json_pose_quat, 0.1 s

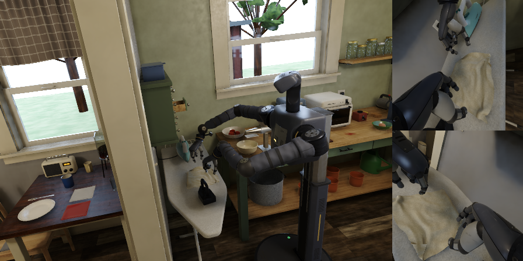R 528 -391 969, -6 16 -99, 88 48 2, 28, tips 15 17 124, 15 77 125, 7 44 74, -10 40 66, -21 39 59. L 485 -216 960, 9 8 -99, -69 72 0, 28, tips 15 -17 124, 15 -76 126, 6 -44 74, -10 -40 66, -22 -39 59. Camera 763 1162 1794, -14 -92 -36, -98 19 -10
{"right": {"position": [0.528, -0.391, 0.969], "rotation": [0.068, -0.506, -0.858, -0.053], "gripper": 0.028, "thumb": [0.015, 0.017, 0.124], "index": [0.015, 0.077, 0.125], "middle": [0.007, 0.044, 0.074], "ring": [-0.010, 0.040, 0.066], "little": [-0.021, 0.039, 0.059]}, "left": {"position": [0.485, -0.216, 0.960], "rotation": [0.057, -0.372, 0.926, 0.022], "gripper": 0.028, "thumb": [0.015, -0.017, 0.124], "index": [0.015, -0.076, 0.126], "middle": [0.006, -0.044, 0.074], "ring": [-0.010, -0.040, 0.066], "little": [-0.022, -0.039, 0.059]}}

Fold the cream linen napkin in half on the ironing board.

{"right": {"position": [0.529, -0.391, 0.955], "rotation": [0.083, -0.545, -0.831, -0.069], "gripper": 0.029, "thumb": [0.015, 0.016, 0.124], "index": [0.014, 0.076, 0.125], "little": [-0.021, 0.039, 0.060]}, "left": {"position": [0.497, -0.211, 0.955], "rotation": [0.056, -0.444, 0.894, 0.027], "gripper": 0.027, "thumb": [0.016, -0.017, 0.124], "index": [0.015, -0.077, 0.125]}}
